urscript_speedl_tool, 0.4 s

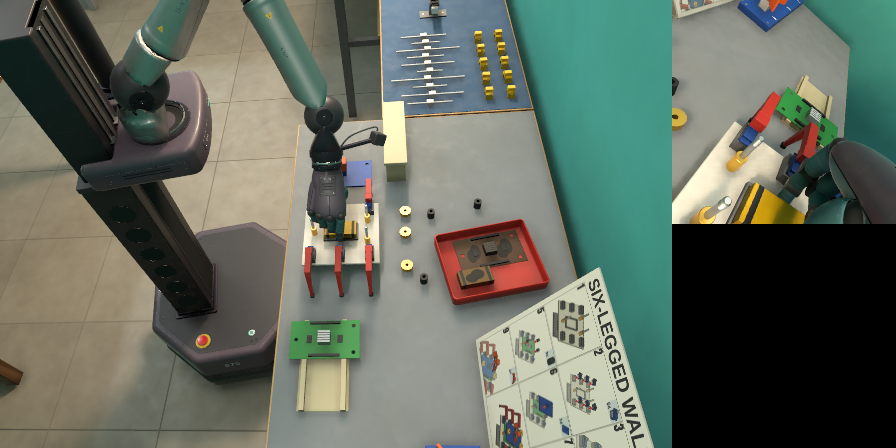R -97 903 631, -1 100 -2, -5 -2 -100, 18, tips 15 24 124, 15 69 126, 7 45 63, -10 43 55, -22 41 51. Base. Camera 972, -9 81 58, 99 12 0

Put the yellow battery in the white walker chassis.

speedl(in_tool([0.000, 0.000, 0.000, 0.00, 0.00, 0.00]), a=5)
rq_move(189)
set_thumb([0.000, -0.014, 0.001])
set_index([0.000, 0.016, 0.001])
set_middle([0.000, 0.000, 0.000])
set_ring([0.000, 0.000, 0.000])
set_little([0.000, 0.000, 0.000])
set_base([0.000, 0.000, 0.000])
